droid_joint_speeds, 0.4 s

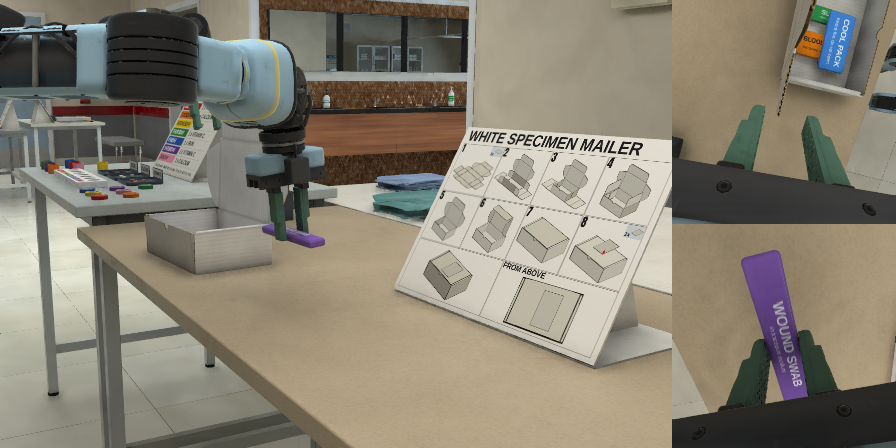R joints 118 61 -99 102 86 -80 -49, 517 -357 118, 9 0 -100, 100 -1 9, 27. L joints 125 29 -92 57 -66 90 -60, 635 201 254, -4 -34 -94, -100 -1 4, 35. Torso joints 421. Base. Camera -65 -1356 331, 54 82 -17, 83 -55 0

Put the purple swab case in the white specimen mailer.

[-0.03, -0.44, 0.03, 0.06, -0.08, 0.00, 0.50, 0.77, -0.02, 0.00, 0.00, 0.00, 0.00, -0.01, -0.01, 0.68, 0.004, 0.000, 0.000, 0.000]
